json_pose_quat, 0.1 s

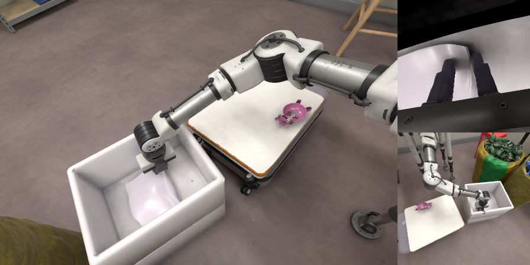R 765 214 241, 13 6 -99, -28 -95 -9, 26. Camera 405 296 897, 45 -35 -82, -73 -68 -11
{"arm": {"position": [0.765, 0.214, 0.241], "rotation": [0.038, -0.987, 0.146, -0.060], "gripper": 0.026}}

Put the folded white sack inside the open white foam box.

{"arm": {"position": [0.764, 0.220, 0.241], "rotation": [0.028, -0.987, 0.148, -0.057], "gripper": 0.030}}
